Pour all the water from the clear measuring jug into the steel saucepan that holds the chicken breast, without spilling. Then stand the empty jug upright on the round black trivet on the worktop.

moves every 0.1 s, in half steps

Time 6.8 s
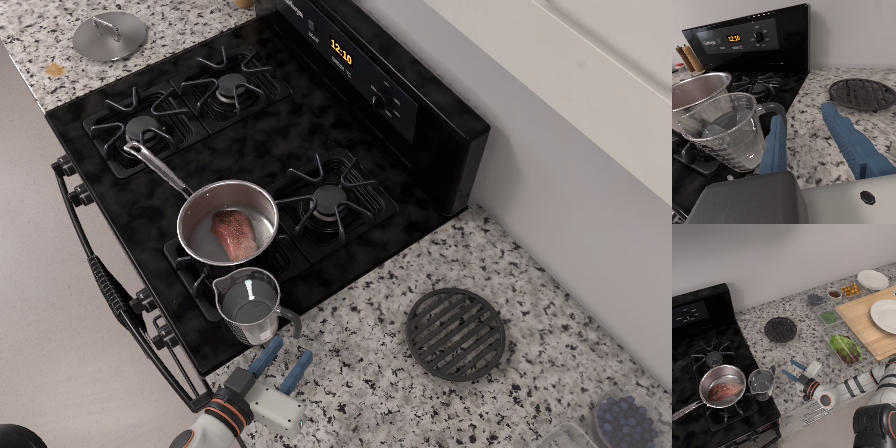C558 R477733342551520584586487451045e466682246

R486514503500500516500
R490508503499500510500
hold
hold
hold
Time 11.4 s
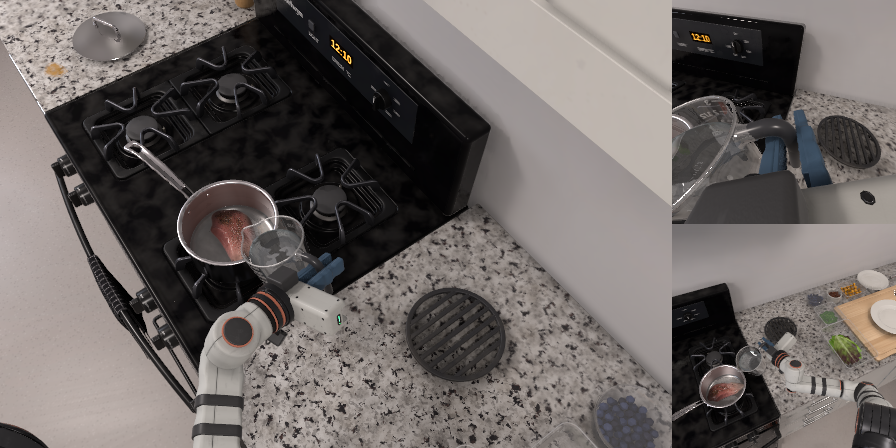C558 R498716370564526572576465446013e454710265

hold
hold
hold
hold
hold
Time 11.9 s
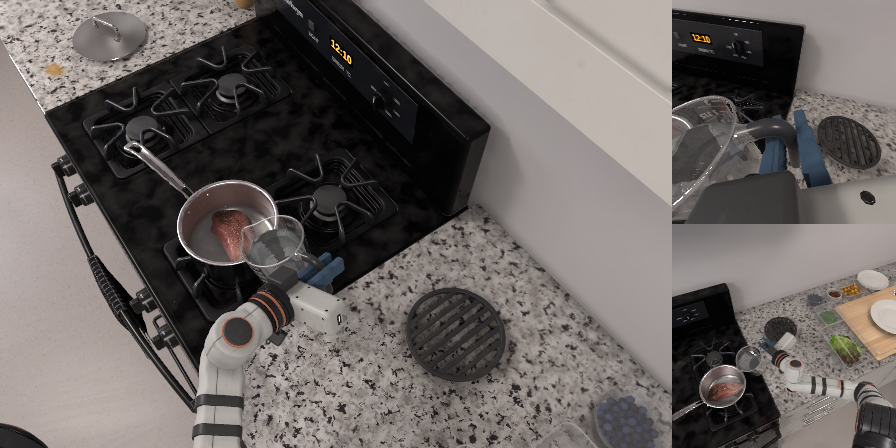C558 R498716370564526572576465446013e454710265

hold
hold
hold
hold
hold
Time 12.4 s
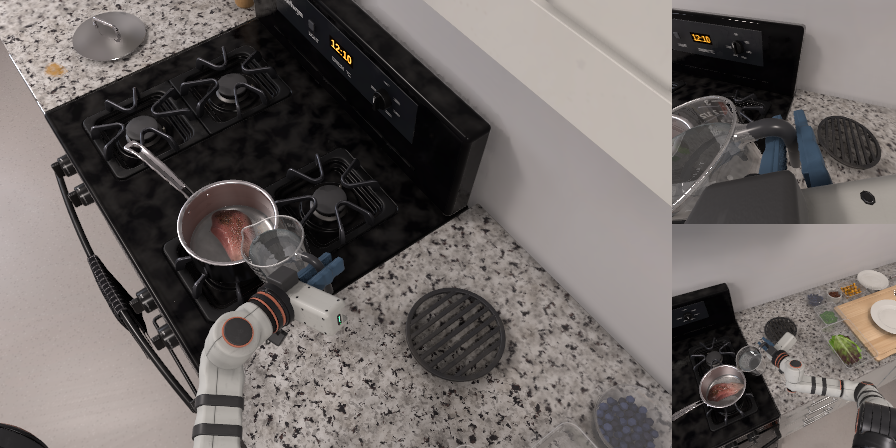C558 R498716370564526572576465446013e454710265

R496490502500500498500
R495482509497502494500
R493474515493502491500
R490466521490502485500
R489462527488502483500
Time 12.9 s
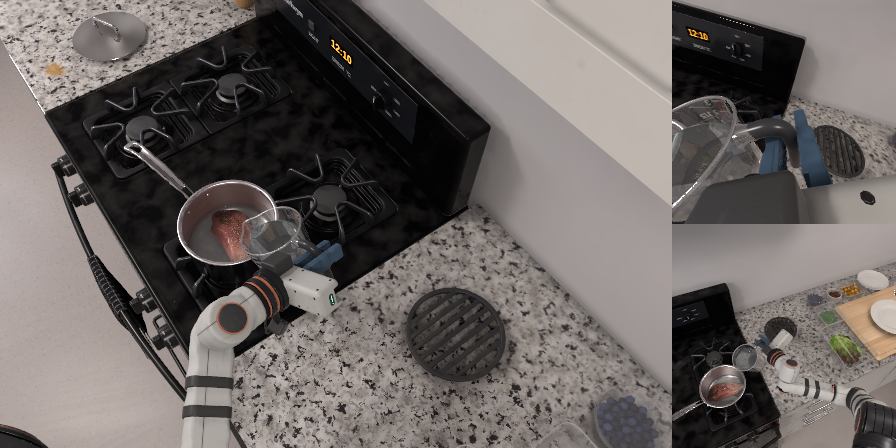C558 R498711373567525570571454448013e449715271

R487462527488500483500
R485466526488498481500
R486474522488498481500
R486480518488498481500
R485484516488498479500
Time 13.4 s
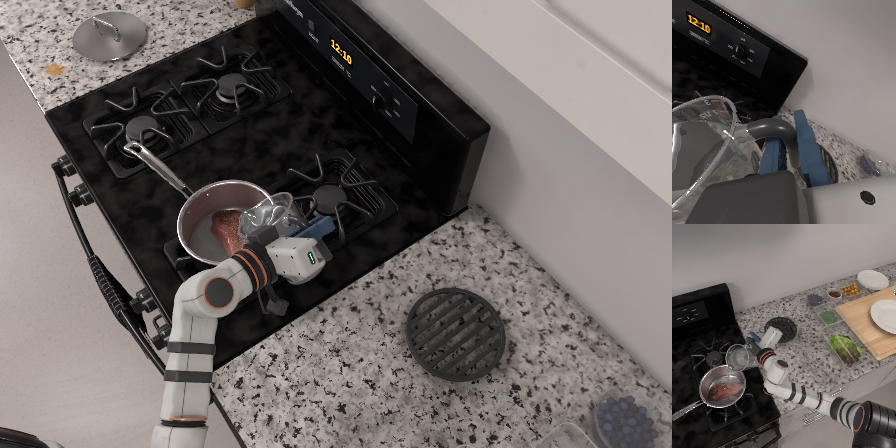C558 R495704381572520566558431457013e440720285

R484486516488496479500
R481484514488496481500
R481484512490496485500
R481484512493496487500
R481486508493498487500
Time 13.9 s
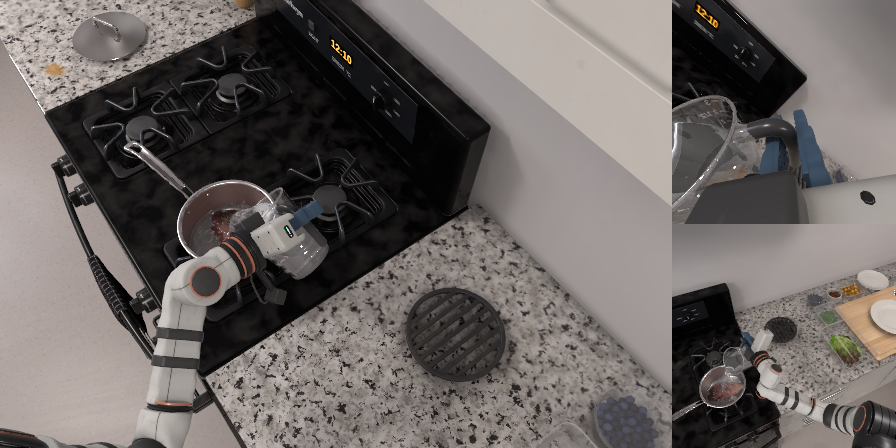C558 R491701385573514566545417468013e433721291

R482486506493498489500
R485486508495498490500
R485488508495498490500
R484490506493498491500
R484490506493498489500
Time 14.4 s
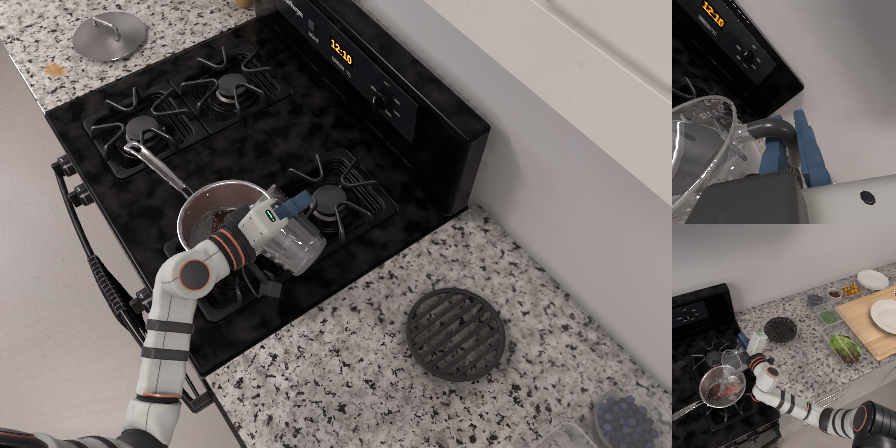C558 R487699388574511566536410475013e429722294

R483490508495498488500
R483490508495498490500
R485490508493498491500
R484492506493498489500
R482492506495498488500
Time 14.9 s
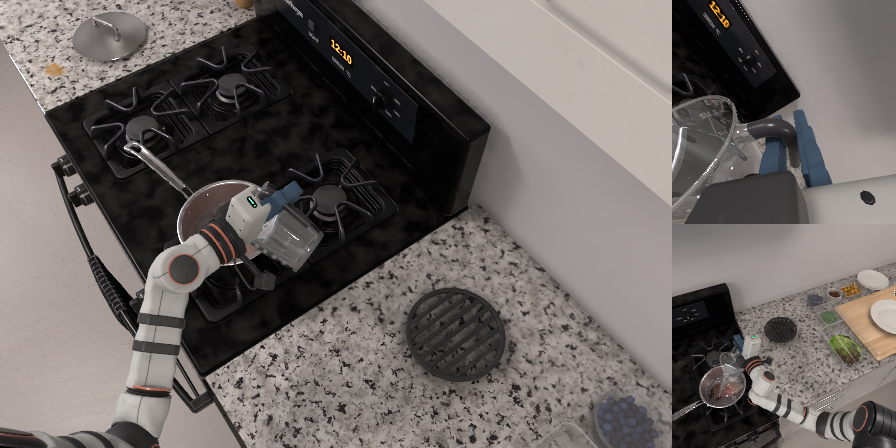C558 R484697390574507567526405482013e425722297

R483490508495498488500
R483490508493498489500
R483490508493498489500
R483490508495498488500
R482490506495498488500
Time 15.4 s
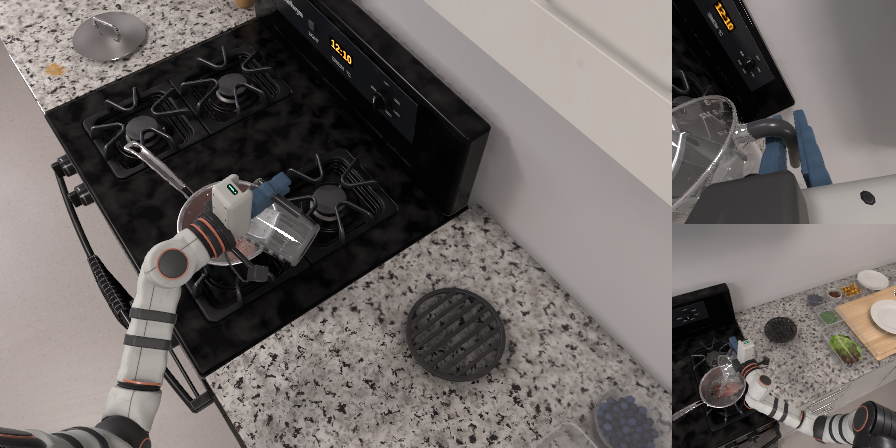C558 R480695393574503567515402488013e422722299

R482490506493498489500
R483490508493498489500
R483490508493500489500
R481490508495500488500
R481490508495498488500
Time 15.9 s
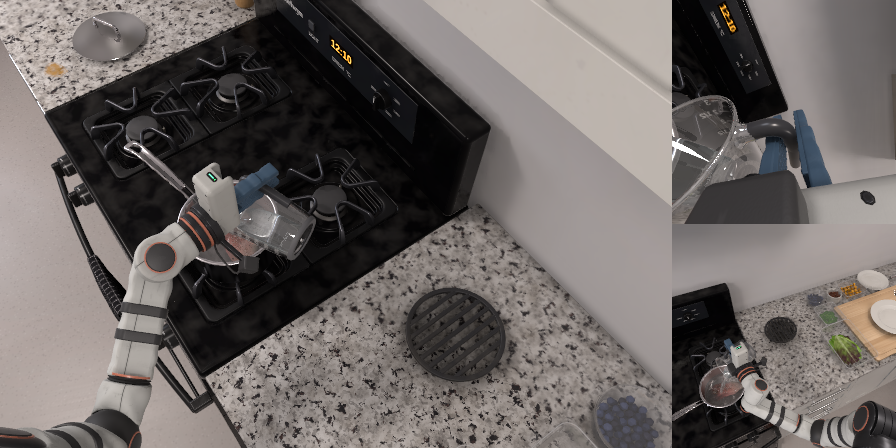C558 R475693396574499568504400495013e418722301

R481492508493498489500
R479492508493498487500
R477490510492498485500
R477490510490500485500
R475490511490500483500
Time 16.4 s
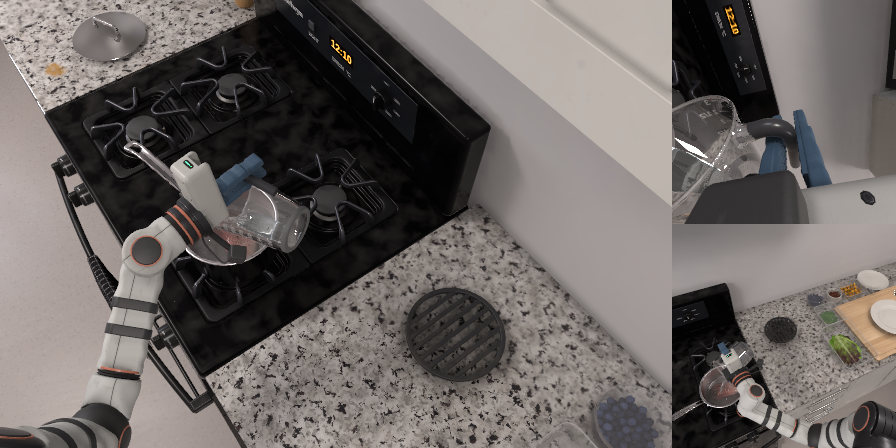C558 R470691399573495568490401503013e414721303

R473490511490498481500
R473490511490498481500
R471490513490498483500
R473490511490498483500
R479492508492500485500
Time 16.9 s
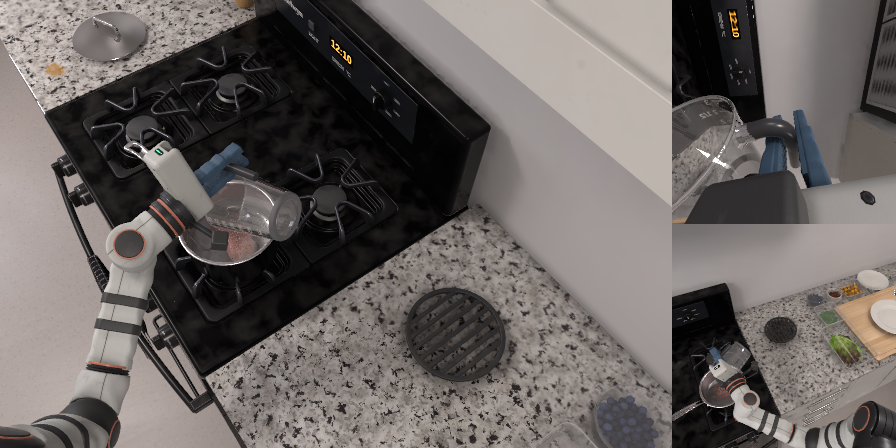C558 R463688402571490570474404512013e410720305

R484494504495500490500
R492496501
R496498498
hold
hold
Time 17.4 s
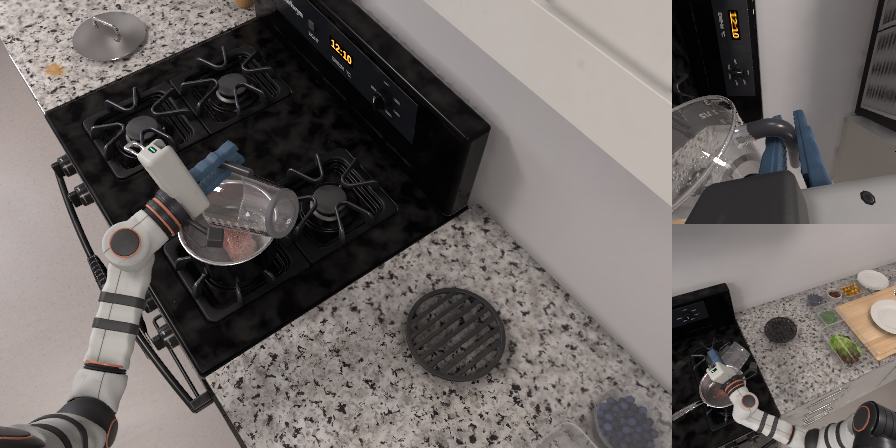C558 R462688403571488570470406514013e409720305

hold
hold
hold
R498496496
hold
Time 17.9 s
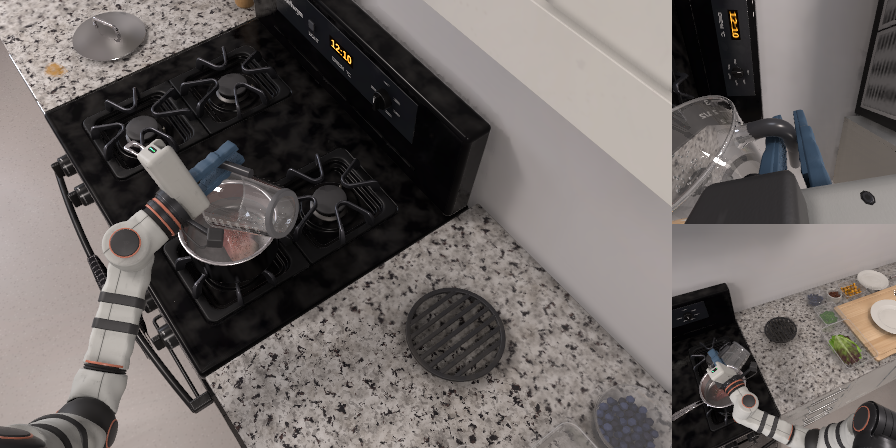C558 R462688403571488570470406514013e409720305

hold
hold
R503500494502500502500
R511500489505502506500
R522500482507504513500
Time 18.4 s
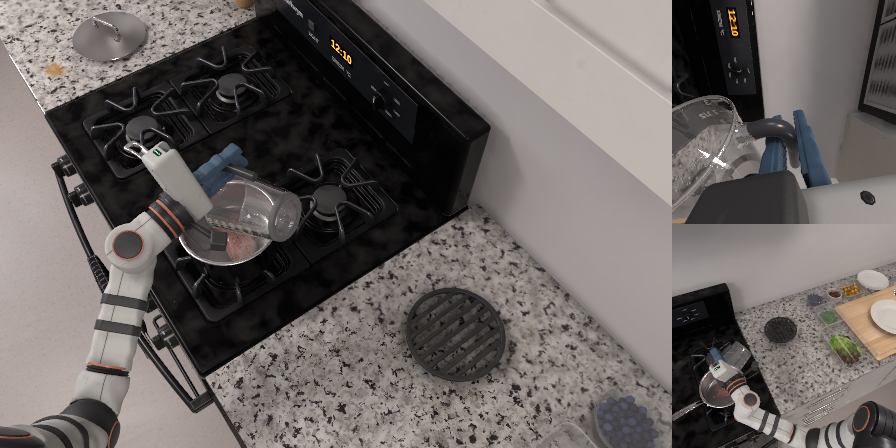C558 R464688401572489569474404512013e410721304

R532502477512506521500
R539506470515506525500
R543508468517506528500
R541508468519508530500
R539510470519508530500
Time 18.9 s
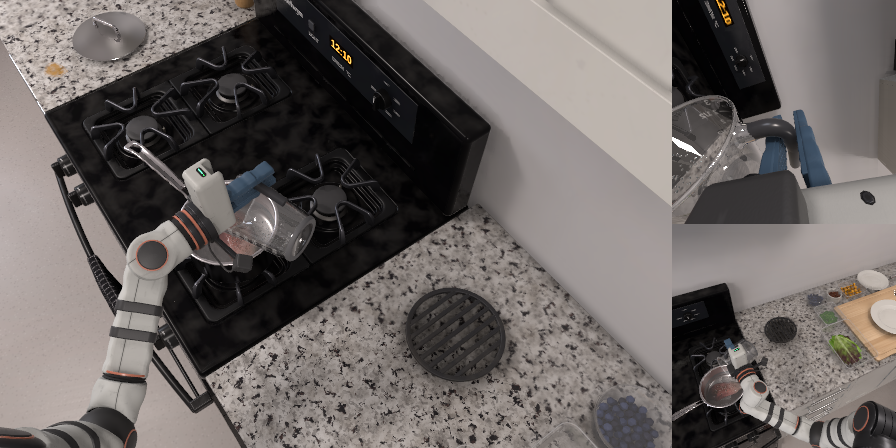C558 R476691393576499564501400496013e416722302

R535514472519508530500
R535514472519508530500
R536516474519508530500
R536518474521508530500
R540520474521510528500
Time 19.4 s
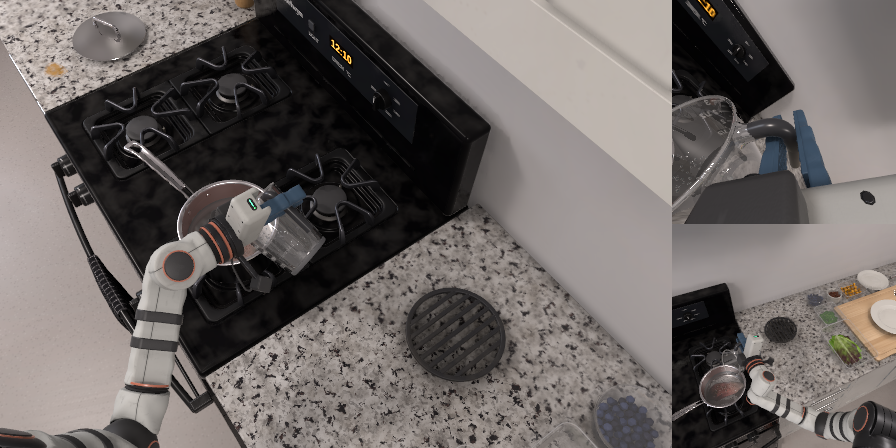C558 R487696387579509560529407476013e425722298

R544522475521510528500
R550526475523512526500
R555528472525514524500
R561530470526514523500
R567530469526516521500
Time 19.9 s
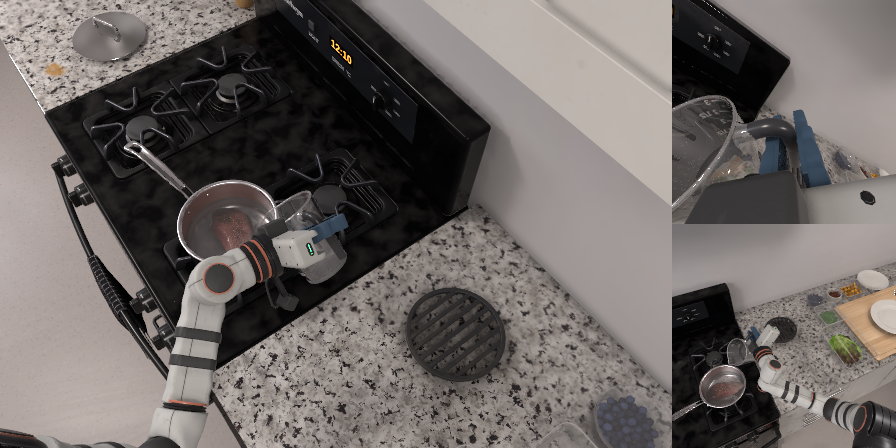C558 R503704380582515555546426451013e438719291

R571534467524518520500
R571534465526518519500
R571534463526518519500
R570534461526520517500
R570534459526520517500
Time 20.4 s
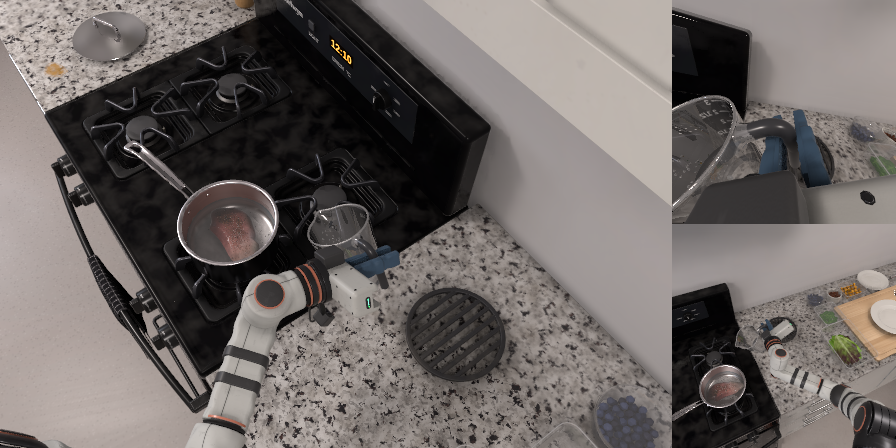C558 R524714370588518544547450427013e450714285

R572536457526520517500
R574536452526522517500
R573536450526522517500
R573538444524524516500
R574538438522526514500
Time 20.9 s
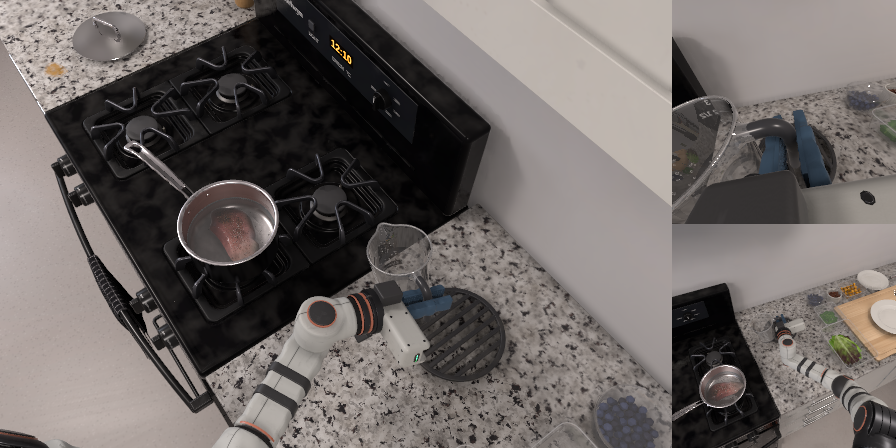C558 R545725356592523531536477410013e456709284

R572536434520526514500
R568534435515526513500
R556528438511524509500
R545522443509520505500
R533518448508520503500
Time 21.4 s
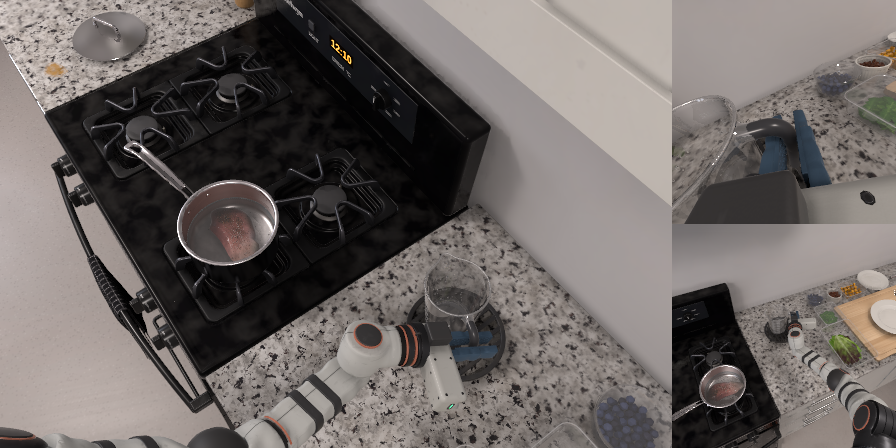C558 R562734340595528513516491402013e460704290

R522518456506518503500
R509518471502514504500
R499518486502512502500
R490516497502508500500
R488510501500504500500
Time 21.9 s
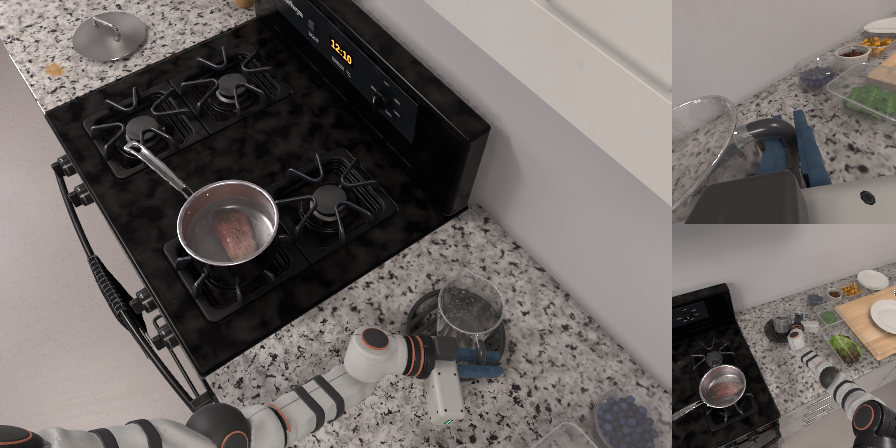C558 R564739335596529503505494400013e460702297

R490504501
hold
hold
hold
R496500498498500500532
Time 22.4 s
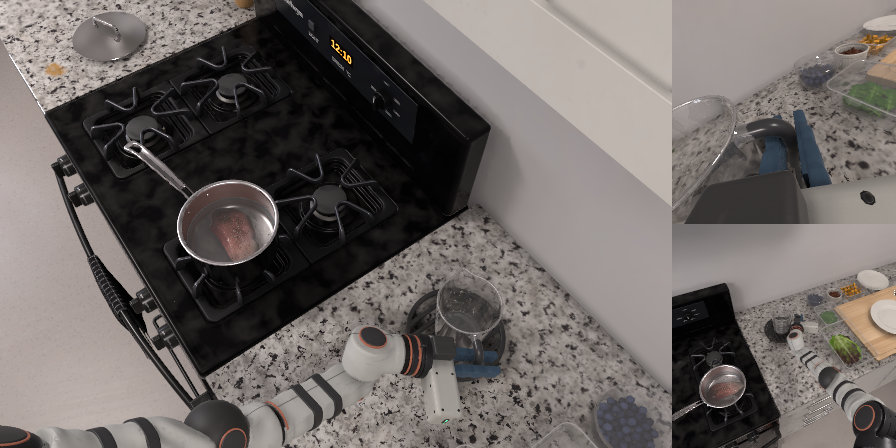C558 R564740335596529503505494400013e459701298

hold
hold
R498496498
hold
hold
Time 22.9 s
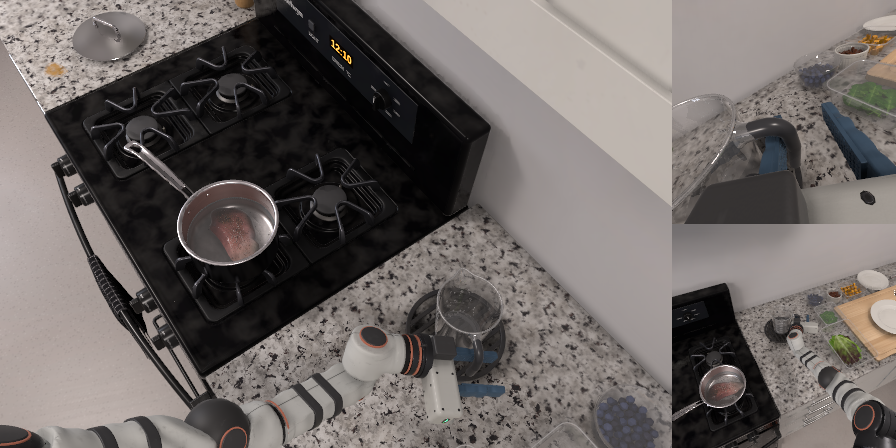C558 R564740335595530503505494400045e459701299

R490494499500500498500
R480492500500500496500
R468492501
R454494503500500500500
R446488501500500502500
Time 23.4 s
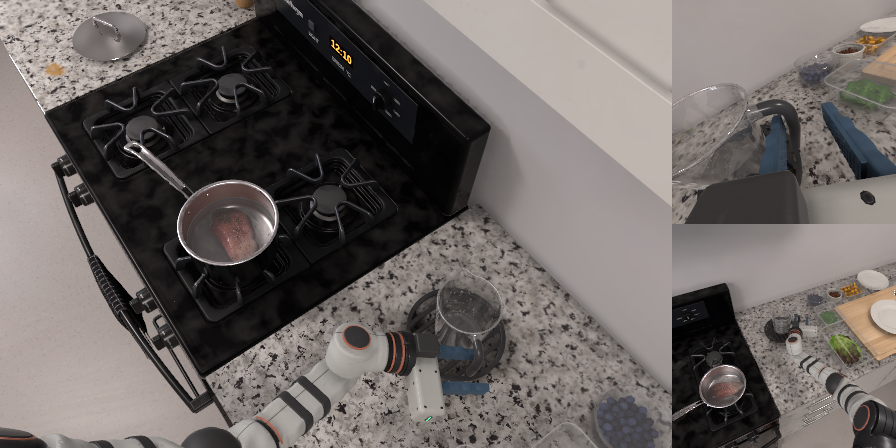C558 R556739336596529503505493400045e457707291

R444474500
R441468492
R438466480500502498500
R434470468498504496500
R432478463497506494500
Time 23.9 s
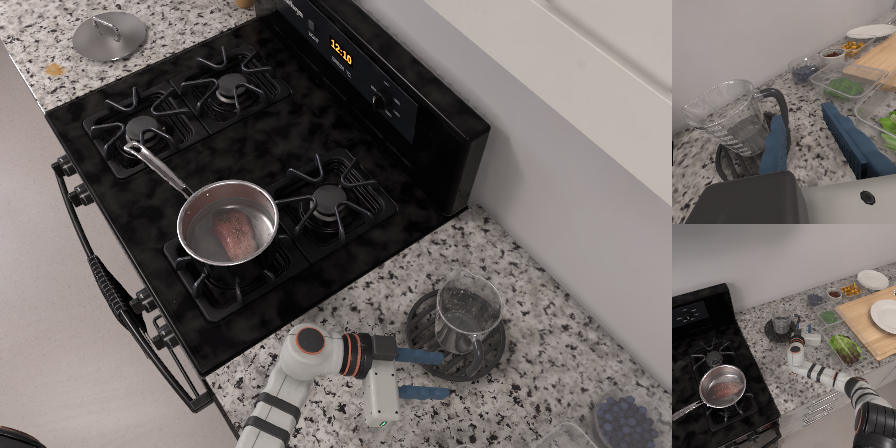C558 R538731331596528500503492400045e457709273

R442484468499506494500
R464488478500504496500
R481494488
hold
hold
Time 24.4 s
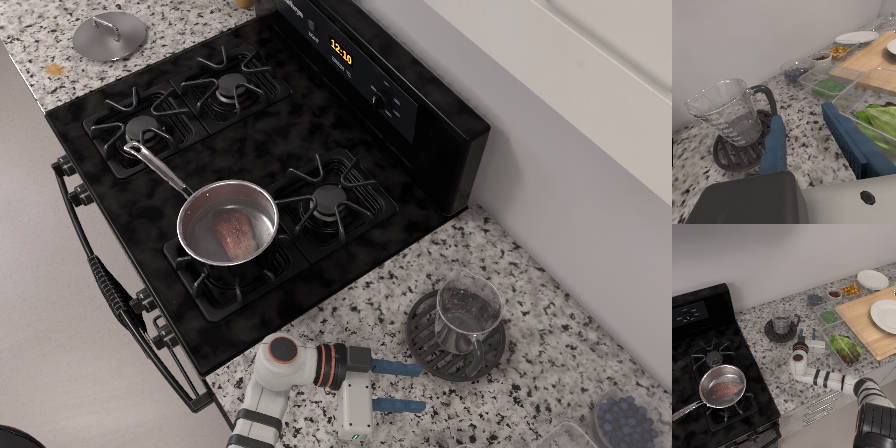C558 R531729326597526498500492400045e457707265

R498498500
hold
hold
hold
hold
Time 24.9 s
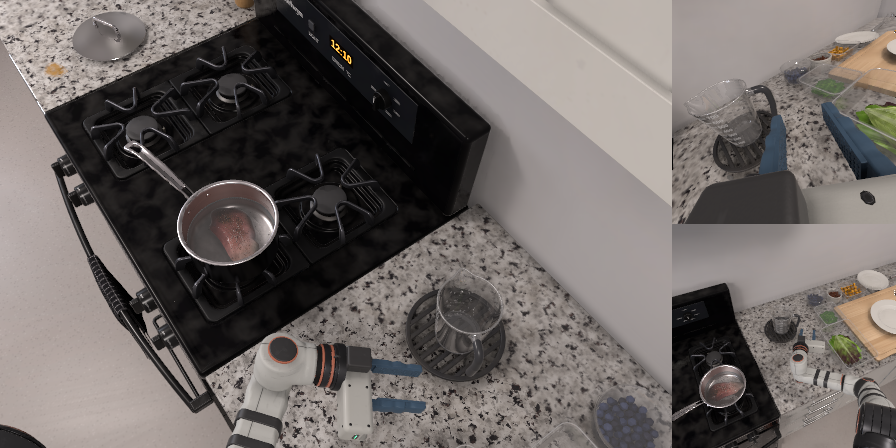C558 R531729326597526498500492400045e457707265

hold
hold
hold
hold
hold
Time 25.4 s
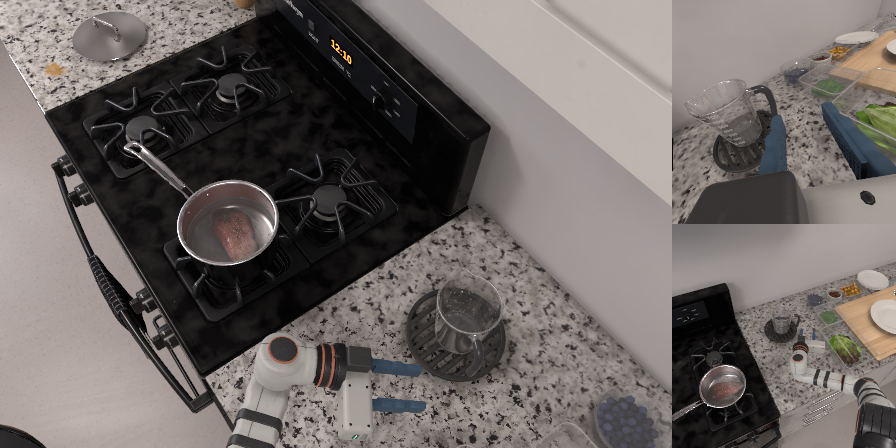C558 R531729326597526498500492400045e457707265

hold
hold
hold
hold
hold
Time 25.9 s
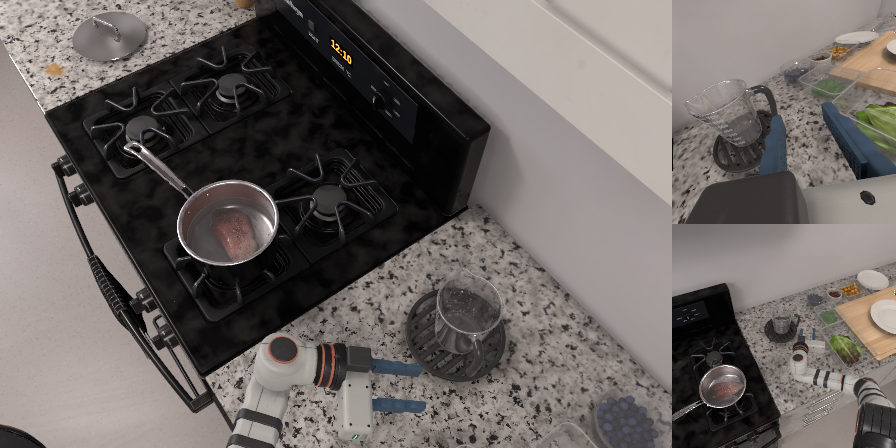C558 R531729326597526498500492400045e457707265

done
